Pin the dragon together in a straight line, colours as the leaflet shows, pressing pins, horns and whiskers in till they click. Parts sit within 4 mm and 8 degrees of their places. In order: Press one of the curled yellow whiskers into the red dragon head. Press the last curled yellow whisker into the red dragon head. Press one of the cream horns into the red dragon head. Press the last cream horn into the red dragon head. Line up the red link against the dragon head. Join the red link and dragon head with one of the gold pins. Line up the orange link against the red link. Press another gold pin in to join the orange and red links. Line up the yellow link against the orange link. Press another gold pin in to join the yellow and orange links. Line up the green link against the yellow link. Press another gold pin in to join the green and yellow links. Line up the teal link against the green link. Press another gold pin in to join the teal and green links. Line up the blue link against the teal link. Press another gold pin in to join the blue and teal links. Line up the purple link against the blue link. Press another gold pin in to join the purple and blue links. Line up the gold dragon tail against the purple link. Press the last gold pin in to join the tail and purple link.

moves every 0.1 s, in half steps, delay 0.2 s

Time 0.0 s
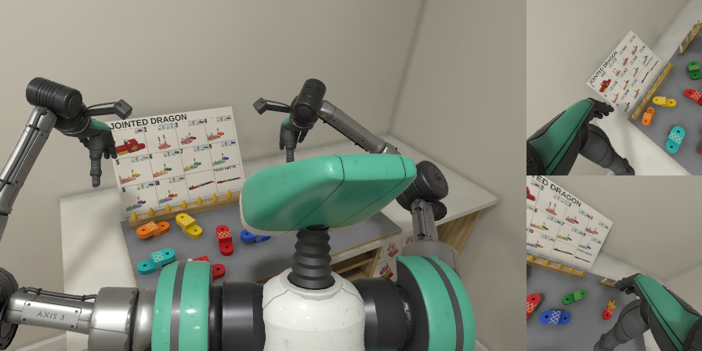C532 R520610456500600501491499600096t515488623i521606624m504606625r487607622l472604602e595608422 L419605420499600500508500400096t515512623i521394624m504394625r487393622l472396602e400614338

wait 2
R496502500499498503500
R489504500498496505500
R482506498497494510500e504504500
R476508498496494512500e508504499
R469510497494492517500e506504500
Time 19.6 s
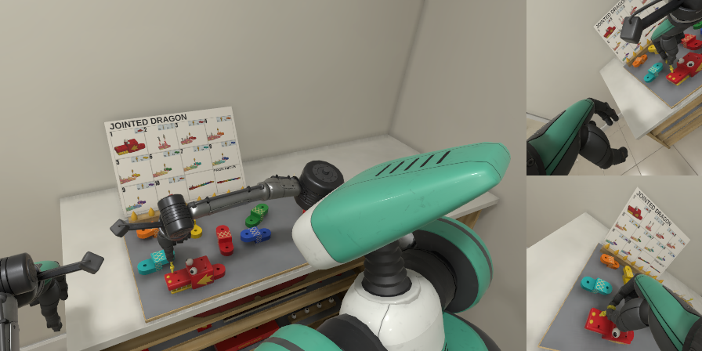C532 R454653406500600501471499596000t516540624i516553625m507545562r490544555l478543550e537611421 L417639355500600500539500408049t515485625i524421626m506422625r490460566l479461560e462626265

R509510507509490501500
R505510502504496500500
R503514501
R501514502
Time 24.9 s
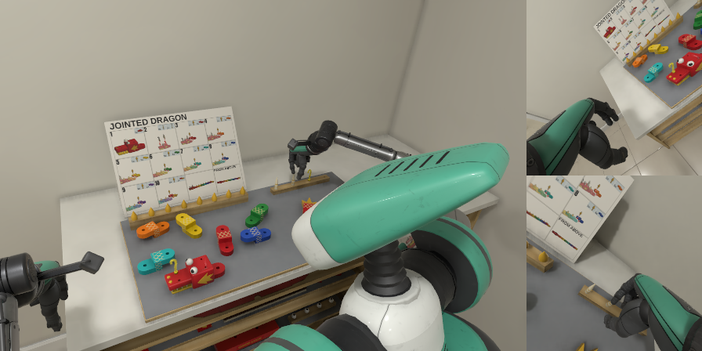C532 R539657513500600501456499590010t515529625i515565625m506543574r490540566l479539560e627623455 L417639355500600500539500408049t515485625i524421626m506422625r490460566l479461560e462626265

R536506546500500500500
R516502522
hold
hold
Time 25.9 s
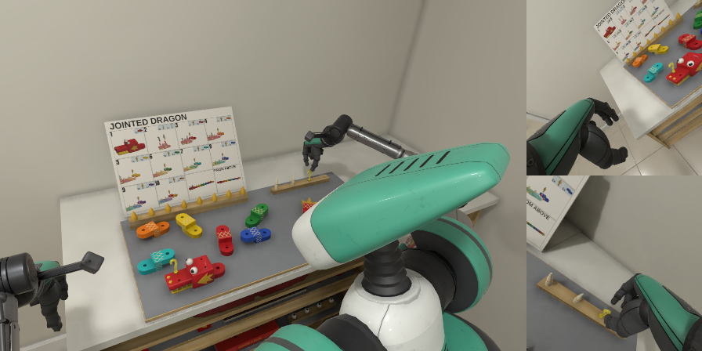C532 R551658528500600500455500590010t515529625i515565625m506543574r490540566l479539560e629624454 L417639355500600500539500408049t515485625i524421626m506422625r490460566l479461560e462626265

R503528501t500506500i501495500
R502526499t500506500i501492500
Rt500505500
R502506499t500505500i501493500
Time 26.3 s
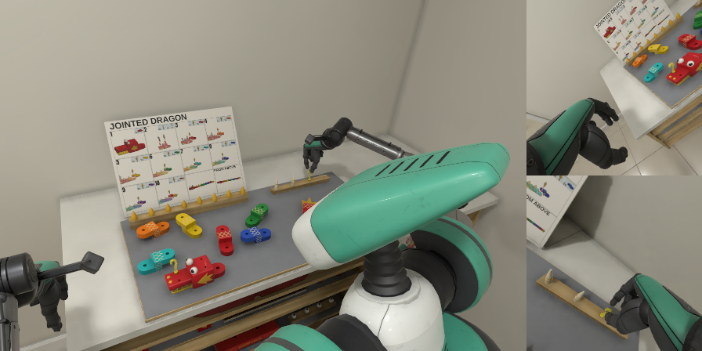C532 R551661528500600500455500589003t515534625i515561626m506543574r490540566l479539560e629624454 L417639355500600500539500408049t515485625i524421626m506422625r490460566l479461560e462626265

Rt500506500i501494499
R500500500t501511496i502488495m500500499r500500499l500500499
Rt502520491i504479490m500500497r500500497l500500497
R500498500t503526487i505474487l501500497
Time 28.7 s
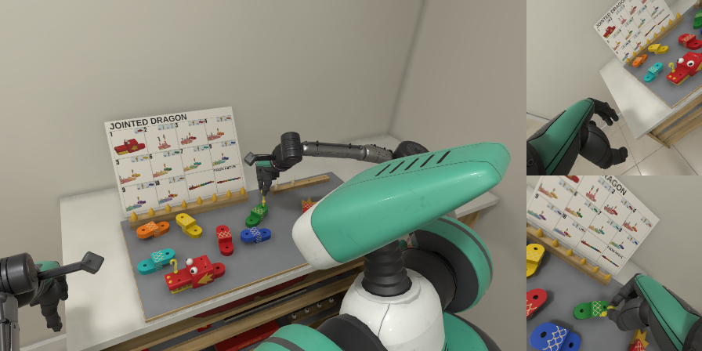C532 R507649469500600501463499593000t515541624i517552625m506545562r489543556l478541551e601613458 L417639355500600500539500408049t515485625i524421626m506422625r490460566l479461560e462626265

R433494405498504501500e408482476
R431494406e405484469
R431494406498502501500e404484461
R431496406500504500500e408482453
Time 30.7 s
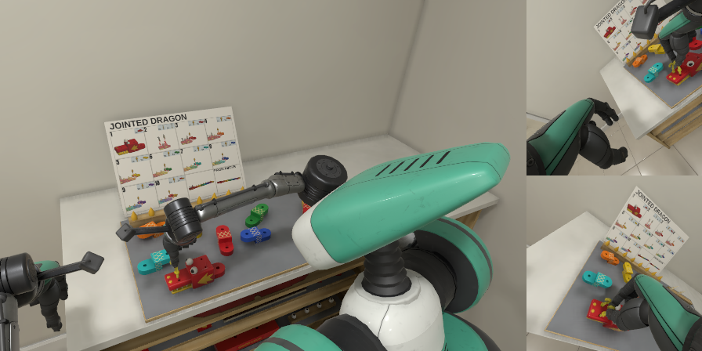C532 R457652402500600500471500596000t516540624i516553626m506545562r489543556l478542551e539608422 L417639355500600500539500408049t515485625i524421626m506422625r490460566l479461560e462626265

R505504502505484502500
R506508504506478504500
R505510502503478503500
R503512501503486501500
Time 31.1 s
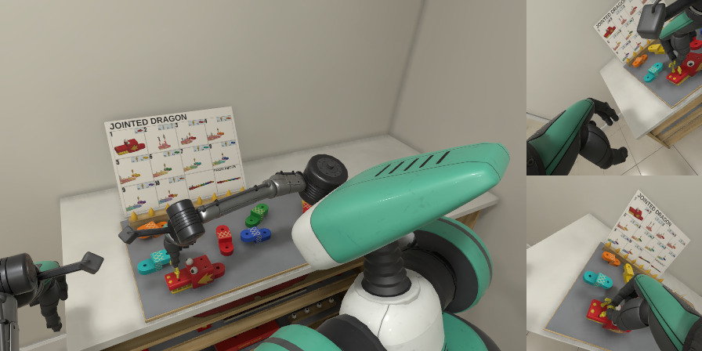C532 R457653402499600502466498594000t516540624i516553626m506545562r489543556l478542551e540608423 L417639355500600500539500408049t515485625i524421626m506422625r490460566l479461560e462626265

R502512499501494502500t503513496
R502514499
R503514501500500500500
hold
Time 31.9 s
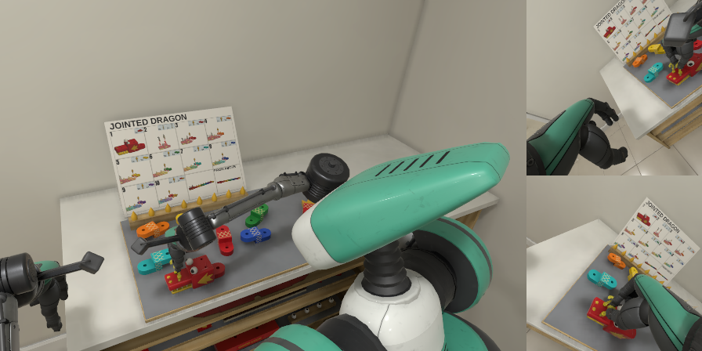C532 R458657403497600504456495590000t516541624i516553626m506545562r489543556l478542551e542610427 L417639355500600500539500408049t515485625i524421626m506422625r490460566l479461560e462626265

R500504500
R500510500
R500516500
R502516499
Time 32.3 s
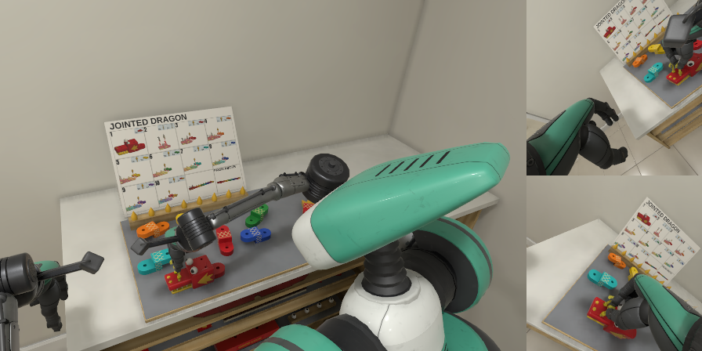C532 R458658403497600504456495590000t516541624i516553626m506545562r489543556l478542551e542610427 L417639355500600500539500408049t515485625i524421626m506422625r490460566l479461560e462626265

R502512499
Rt502516493i503484493
R500508500t502518492i503481491
Rt502521491i504479490
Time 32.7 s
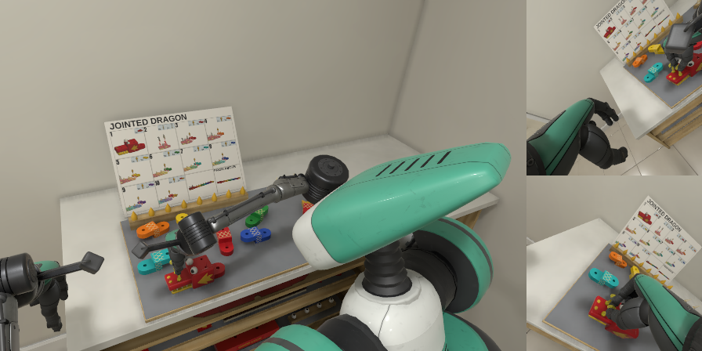C532 R458660403497600504456495590000t516541624i516553626m506545562r489543556l478542551e541611428 L417639355500600500539500408049t515485625i524421626m506422625r490460566l479461560e462626265

Rt503524489i504477488
Rt501519492i501480491
R501504502t500506498i501493498
R501500502t501499500i501501500
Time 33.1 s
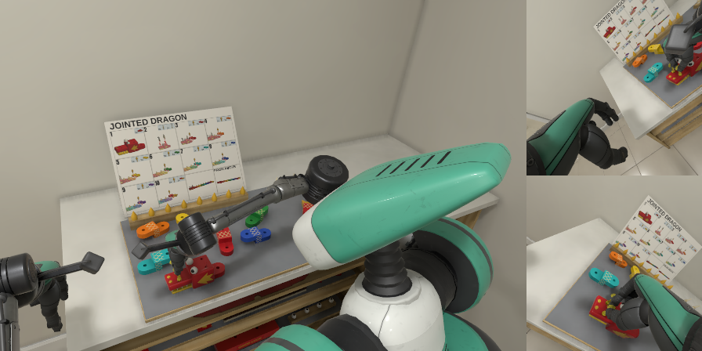C532 R458660403497600504456495590000t517541624i517552625m506545562r489543556l478542551e541611428 L417639355500600500539500408049t515485625i524421626m506422625r490460566l479461560e462626265

Rt501498500i501501500
Rt500498500i501502500
R500500500t500498500i500502500
R500496500t500497500i500504500
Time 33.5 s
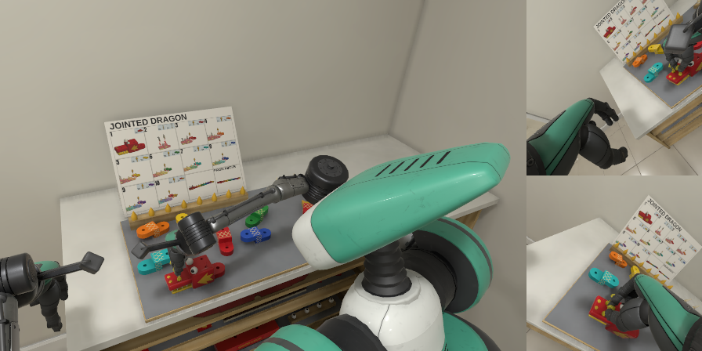C532 R458660403497600504456495590000t518538624i518554626m506545562r489543556l478542551e541611427 L417639355500600500539500408049t515485625i524421626m506422625r490460566l479461560e462626265

R502488499t500497500e504488499
R502480499t500499500i500504500
R501464502
R505454507500498500500t499500500i499502500m500499503r500499502l500499502
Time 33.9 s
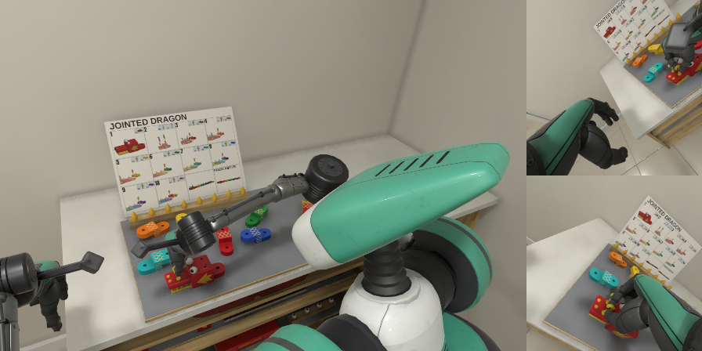C532 R458659403497600504456495590001t518535624i519557626m506545562r489543556l478542551e541611427 L417639355500600500539500408049t515485625i524421626m506422625r490460566l479461560e462626265

R522452537497490499500t499499500m500499505r500498504l501498503
R541460566497484497500t498499500i498501500m500498507r500499503l501497505e560482563
R549472574496482495500m500499507r500498506l501499503
R540484558496484495500t499499500m500500503r500500504l501498503
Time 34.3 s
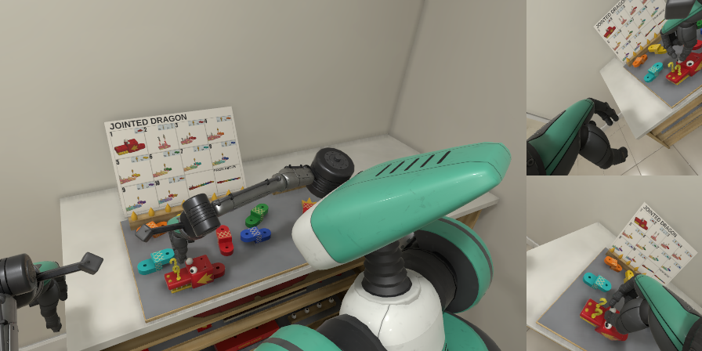C532 R461651407498600503453496588002t517535624i518559626m506544566r490542558l478541553e544607430 L417639355500600500539500408049t515485625i524421626m506422625r490460566l479461560e462626265

R523494532t499499500i499500500m500500502r500500504l501499503
Rm500500502r500500502
R500500500m500500502r500500502
Rm500500502l500500502
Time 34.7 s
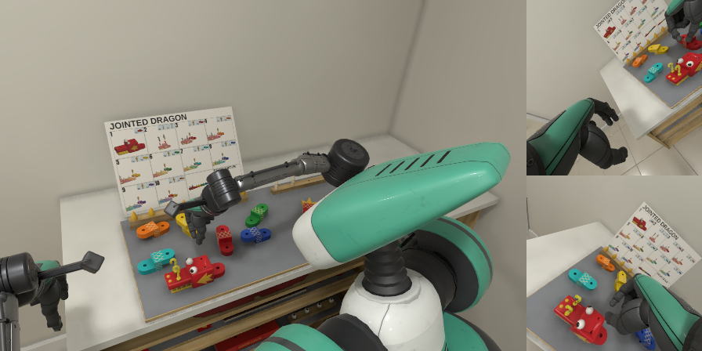C532 R468648417500600500445500583003t515534624i516560626m506543571r490541563l479539557e555606440 L417639355500600500539500408049t515485625i524421626m506422625r490460566l479461560e462626265

Rm500500502r500500502
Rt500499500i500502500m500500502
Rt499489502i500514502m499501510
Rt499473502i500529502m498514535
Rt500462500i503534500m499536547r500499500
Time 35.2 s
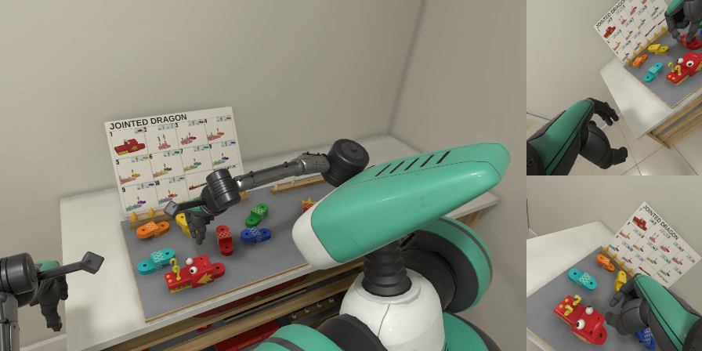C532 R468648417500600500445500584003t515534624i516560626m506543574r490541566l478539559e555606440 L417639355500600500539500408049t515485625i524421626m506422625r490460566l479461560e462626265

Rt501464497i507532497m499558540
Ri506520496m501546518
Ri505510498m502528503
Ri502503499m502513499
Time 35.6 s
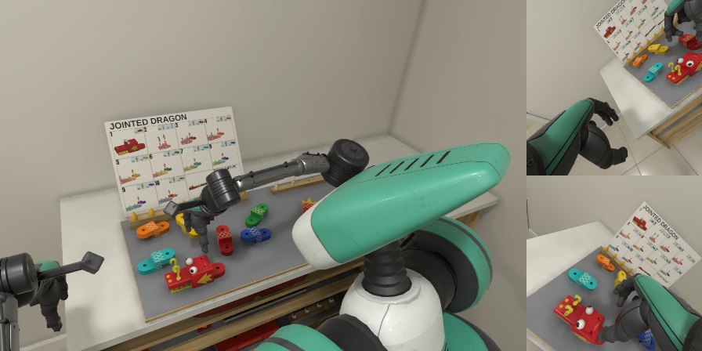C532 R468648417500600500445500584071t515499626i519595627m505575622r490540566l478539559e555606440 L417639355500600500539500408049t515485625i524421626m506422625r490460566l479461560e462626265

Rm501507500
hold
hold
hold
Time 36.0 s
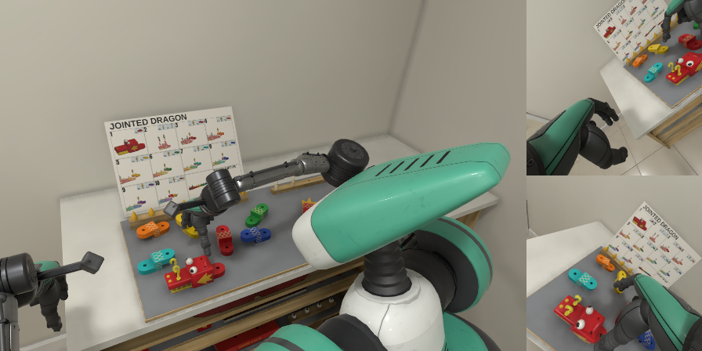C532 R468648417500600500445500584096t515488623i523605625m507605625r490540566l479539559e555606440 L417639355500600500539500408049t515485625i524421626m506422625r490460566l479461560e462626265

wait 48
R513500519500494500500t500507501i500497501m500497500
R528504541500490500500t500512501i500491501m500491500
R546506568501484502500t500515501i500488501m500488500e571512553
R556506584501478502500t500513500i501490499m500488500e590516559
R562506594500476500500t499512500i501491499m500488500e602518556
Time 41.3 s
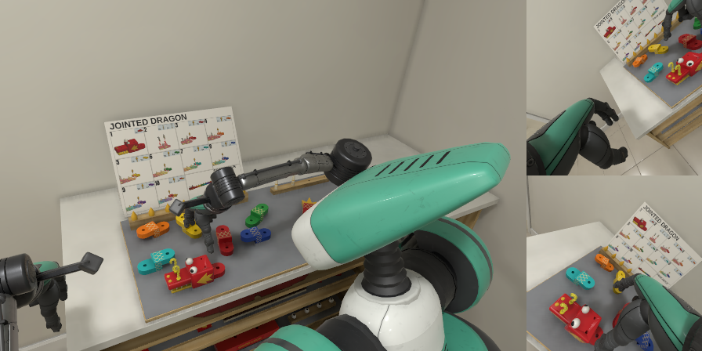C532 R470648421500600500442500582093t515494624i523601626m506603625r490540566l479539559e559607444 L417639355500600500539500408049t515485625i524421626m506422625r490460566l479461560e462626265

R562508594500476500500t499514500i500490500m500488500e600522546
R562508592500476500500t500516500i500487500m500488500e601524537
R562508592500476500500t500513500i500488500m500488500e600528529
R562508592500478500500t500510500i500488500m500488500e595528520
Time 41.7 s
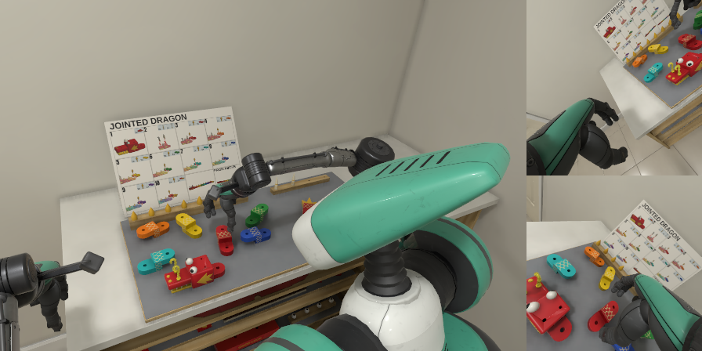C532 R482650438500600500430500572062t515510624i524587625m506587625r490540566l479539559e578611455 L417639355500600500539500408049t515485625i524421626m506422625r490460566l479461560e462626265

R562508594503478501500t500508500i500488500m500488500e594524512
R562508594503478501500t500498500i500495500m500495500
R562508594502476499500t501506498i500496499m500496499r500500499l500501499
R562508594500476500500t500501500i500498500m500498500r501500500l500501500
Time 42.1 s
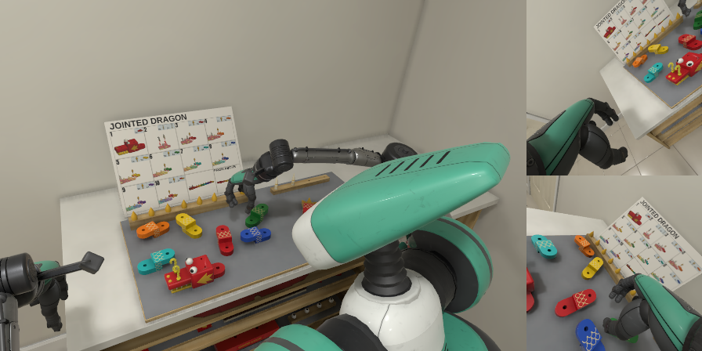C532 R494652457500600500419500559033t515525624i524572626m506572625r490540566l479539559e598616459 L417639355500600500539500408049t515485625i524421626m506422625r490460566l479461560e462626265

R562510594500476500500t500503500i500496500m500495500r500500501
R562508592502478499500t500498500i500501500m500500501r500500501l501500501
R562508592502478499500t501512497i499494498m500494498r500500499l501500499
R562508594502476499500t500501500i500499500m500499500r500500499l501500500e531506493
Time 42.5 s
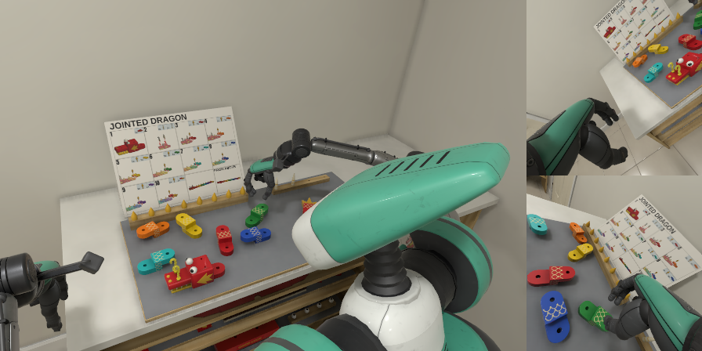C532 R507654476500600500410500544026t515527624i524567625m506568625r490540566l478539559e613622459 L417639355500600500539500408049t515485625i524421626m506422625r490460566l479461560e462626265

R563508596500476500500t500505499i500497500m500496499
R562508594502476499500t501511497i499494499m499493498r500500497l500500498
R562512592502476499500t500497501i500500501m500501500r500500501l500500501
R560510593502476499500m500503501r500500501
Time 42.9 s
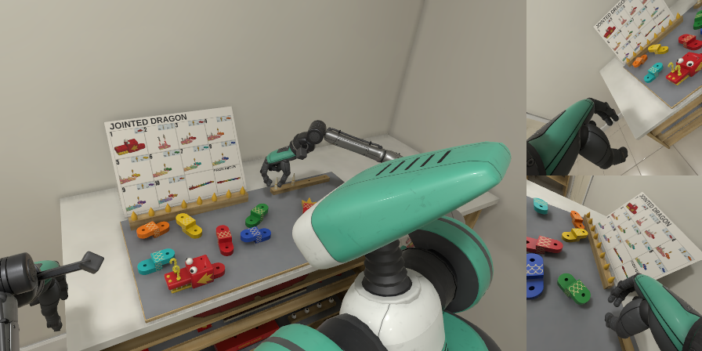C532 R520655494500600500404500529019t515531623i524565625m506565625r490540565l479539559e620624457 L417639355500600500539500408049t515485625i524421626m506422625r490460566l479461560e462625265

R559510591500478500500i501504501
R552512577502482499500
R539512558502486499500
R520508531
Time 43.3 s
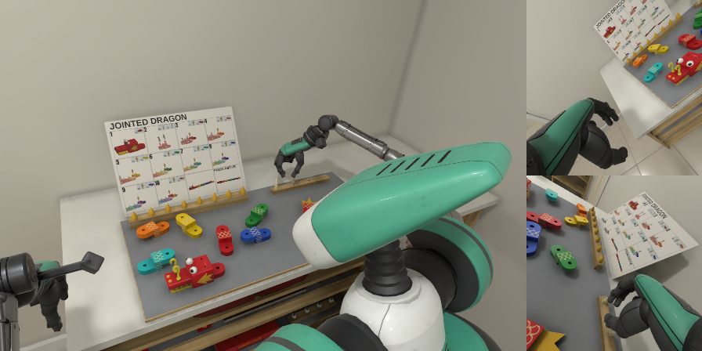C532 R532658513500600499401500513020t515530624i523564626m506565625r490540566l479539560e617626458 L417639355500600500539500408049t515485625i524421626m506422625r490460566l479461560e462626265

R506502511
hold
R502498499
R502498499500498500500
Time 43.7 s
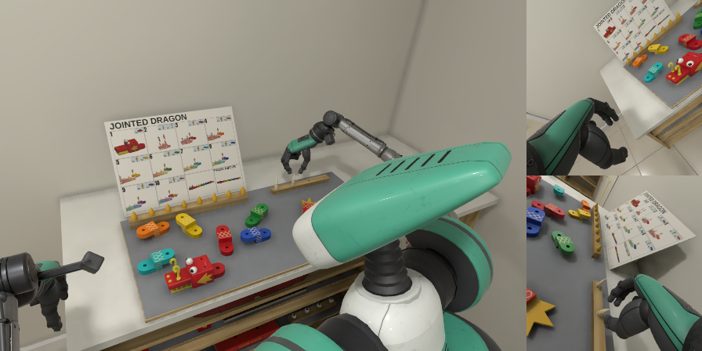C532 R537659521500600500400500506022t515528624i524565625m506565625r490540566l479539560e614627459 L417639355500600500539500408049t515485625i524421626m506422625r490460566l479461560e462626265

R500498500
R500498500500500500500
hold
hold
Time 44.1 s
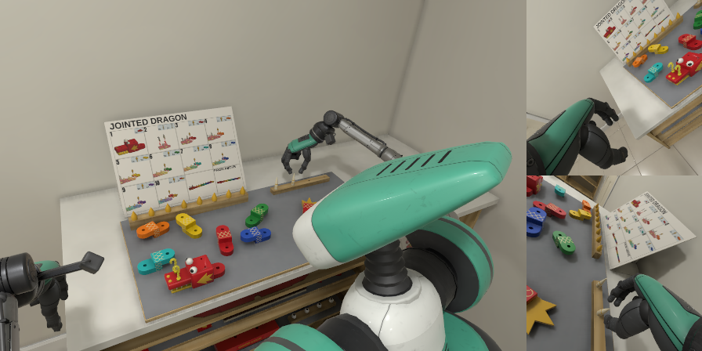C532 R537659521500600500400500506022t515528624i524565625m506565625r490540566l479539560e613627459 L417639355500600500539500408049t515485625i524421626m506422625r490460566l479461560e462626265

hold
R497518499t500505500i500496500m500496500
R497536497
R499548498t500505500i500495500m500495500e508510499
R500542500t500504500i500495500m500495500
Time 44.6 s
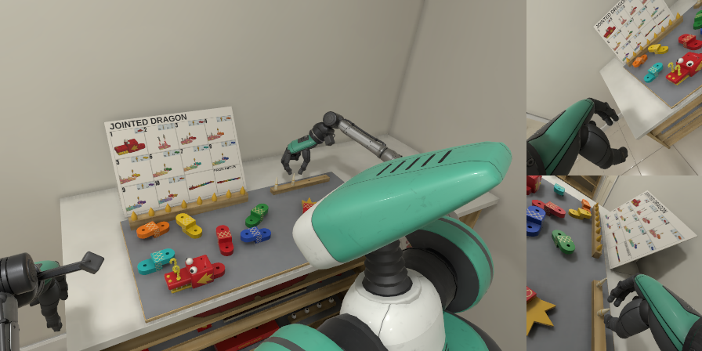C532 R537661520500600500400500506018t515530624i524563625m506564625r490540566l479539560e614627459 L417639355500600500539500408049t515485625i524421626m506422625r490460566l479461560e462626265

R502526499t500504500i500495500m500495500
Rt500504500i500495500m500495500
R500500500t500504500i500495500m500495500
Rt500502500i500495500m500498500
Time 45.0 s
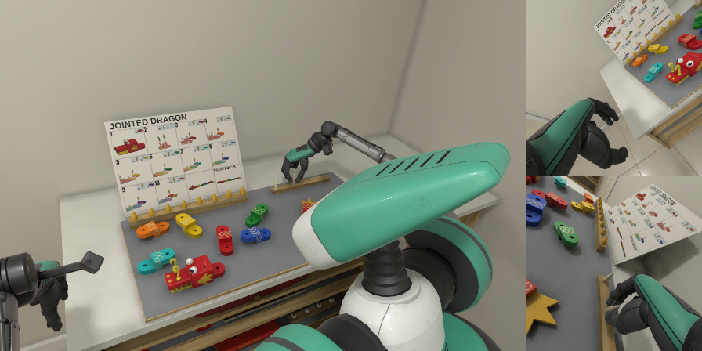C532 R537669520500600500400500506007t515536624i524557625m506558625r490540566l479539560e615629459 L417639355500600500539500408049t515485625i524421626m506422625r490460566l479461560e462626265

Rt500501500
Rt500506498i499499499m500498498r500500499l500500499
R502490499t501511496i499498498m500495497r500500497l500500497
R499474498
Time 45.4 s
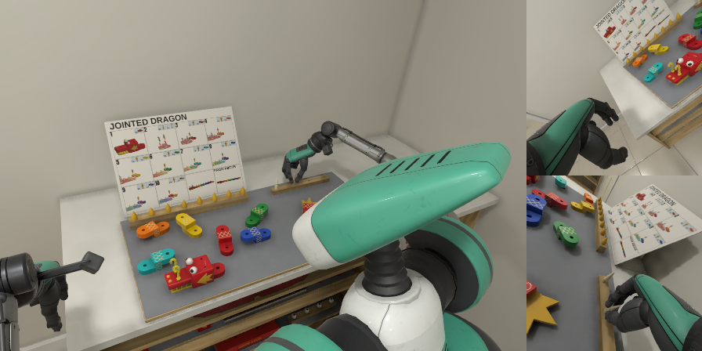C532 R537668520500600500400500506004t515536625i524553626m506556626r490540566l479539560e615629459 L417639355500600500539500408049t515485625i524421626m506422625r490460566l479461560e462626265

R498448494i499496498r500500497
R492432484t500508498m499494498r500500497l501501498
R473444455l501501498
R452468422500502500500i499496499r500500497l501501498e523488494
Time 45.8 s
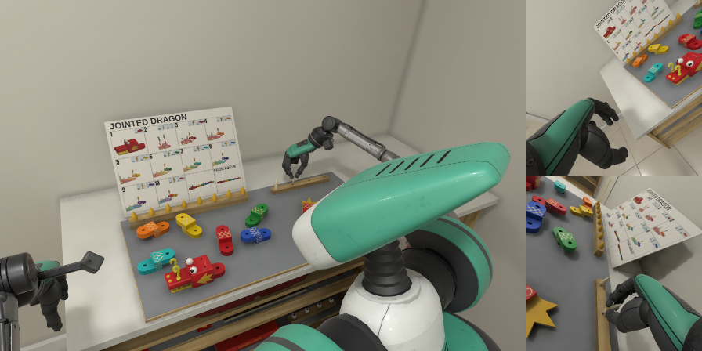C532 R536662520500600500400500506002t516538624i524554625m507557625r490540563l479540557e615628459 L417639355500600500539500408049t515485625i524421626m506422625r490460566l479461560e462626265

R442488400r500500497l500500498e527492492
R440494394t500509497m500494497l500500498
R440494394t500511496i499496499m500493497r500501497l500500498
R440498396498502501500t500512495i499495498l500500498
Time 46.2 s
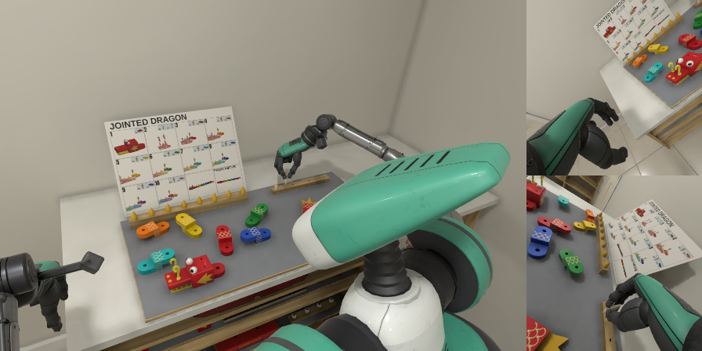C532 R527656504500600500400500507002t516538624i524554625m506556626r490540559l479540554e618625458 L417639355500600500539500408049t515485625i524421626m506422625r490460566l479461560e462626265

R439496397l500501498
R440496396499502503500t500511496m500492496r499501499e484488504
R440496396r499501499
R440496396498502501500
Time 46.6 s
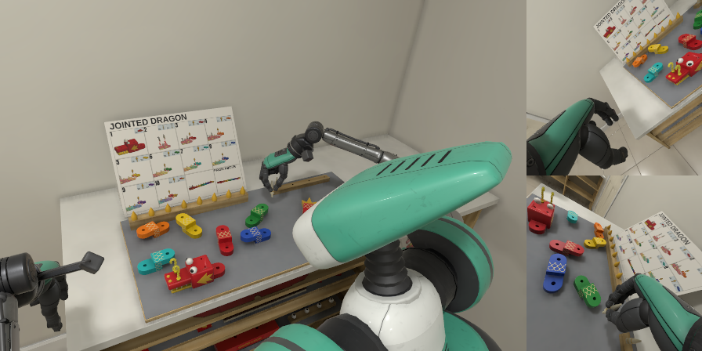C532 R515656484500600500400500509001t516539624i524553625m506556626r490541557l479541552e617625458 L417639355500600500539500408049t515485625i524421626m506422625r490460566l479461560e462626265

R439496397498502501500
R440496396t500510497i499498499r500502499
R440496396t500508498m499493497e444480504
R440496396498502501500i499499500
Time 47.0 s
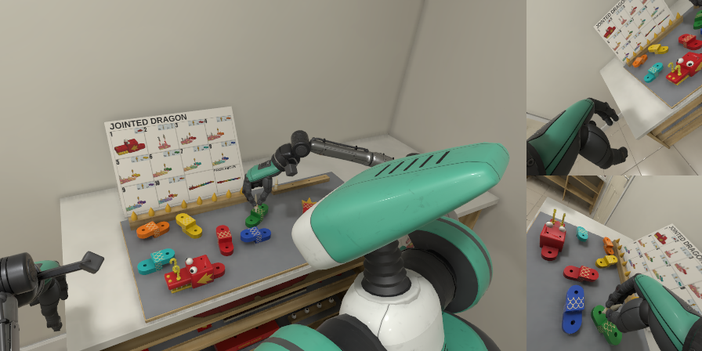C532 R502655463500600500401500510001t516539624i524553625m507556626r490542556l478541551e611623459 L417639355500600500539500408049t515485625i524421626m506422625r490460566l479461560e462626265

R440496396
R441496398500502500500
R441496398500502500500e419480489
R440496396e417478484
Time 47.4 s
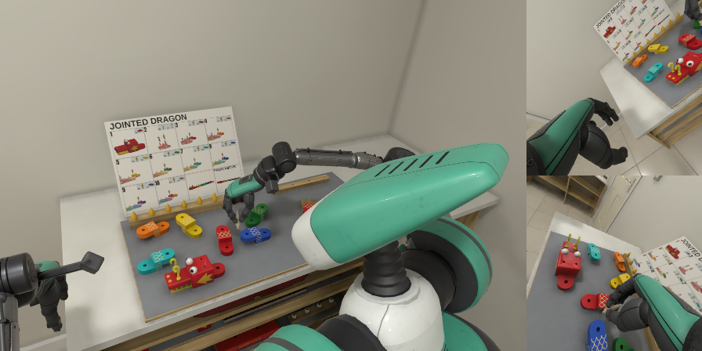C532 R490654442500600500401500512002t516539624i524554625m506556626r490543556l478542551e598619460 L417639355500600500539500408049t515485625i524421626m506422625r490460566l479461560e462626265

R440498396498502501500e414474476
R444496399
R452498415
R464496437501502502500
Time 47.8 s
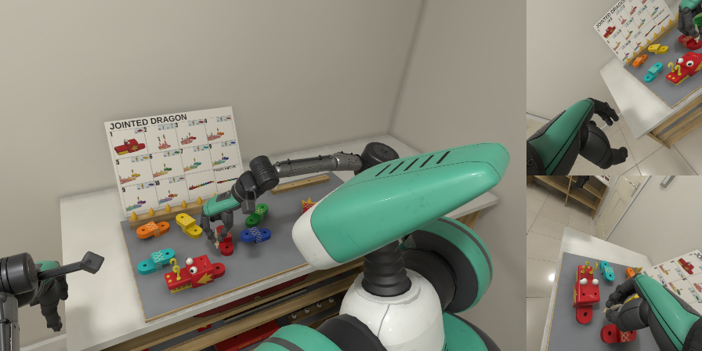C532 R477654422500600500401500513001t516538624i523554625m506556626r490543556l478542551e581615456 L417639355500600500539500408049t515485625i524421626m506422625r490460566l479461560e462626265

R481498465
hold
hold
hold
